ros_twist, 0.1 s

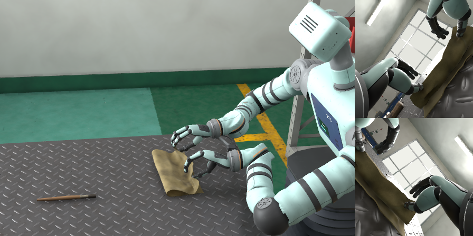R 567 -173 54, 74 3 -67, 65 20 73, 23, tips 13 21 104, 18 58 105, 3 56 105. L 551 -29 52, 74 3 -67, -67 14 -73, 23, tips 13 -22 105, 17 -57 105, 4 -57 105. Camera 814 1208 913, -15 -87 -47, -99 16 3

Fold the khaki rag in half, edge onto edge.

right_twist: {linear: {x: 0.000, y: 0.000, z: 0.000}, angular: {x: 0.00, y: 0.00, z: 0.00}}
right_gripper: {position: 0.027}
right_thumb: {thumb_x: 0.000, thumb_y: 0.000, thumb_z: 0.000}
right_index: {index_x: 0.000, index_y: 0.000, index_z: 0.000}
right_middle: {middle_x: 0.000, middle_y: 0.000, middle_z: 0.000}
left_twist: {linear: {x: 0.000, y: 0.000, z: 0.000}, angular: {x: 0.00, y: 0.00, z: 0.00}}
left_gripper: {position: 0.027}
left_thumb: {thumb_x: 0.000, thumb_y: 0.000, thumb_z: 0.000}
left_index: {index_x: 0.000, index_y: 0.000, index_z: 0.000}
left_middle: {middle_x: 0.000, middle_y: 0.000, middle_z: 0.000}
